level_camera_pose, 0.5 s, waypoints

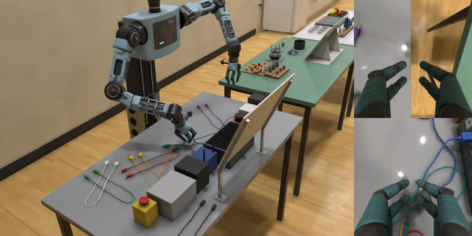R 5 1011 1575, 29 89 35, 76 0 -65, 13, tips 19 -15 131, 19 14 131, -19 15 131, -19 -15 131. L 308 930 2096, 0 100 0, 60 0 80, 24, tips 19 20 131, 19 -20 131, -19 -21 131, -19 21 131. Base. Camera 1051, -3 49 87, 100 6 0
R501753644529589535576500435013t500500500i500500500m500500500r500500500 L577733774500600500560500580024t500500500i500500500m500500500r500500500 B500500500

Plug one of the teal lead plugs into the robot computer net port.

R501753644529589535576500435000t500508500i500491500m500493500r500507500 Lt500501500m500499500
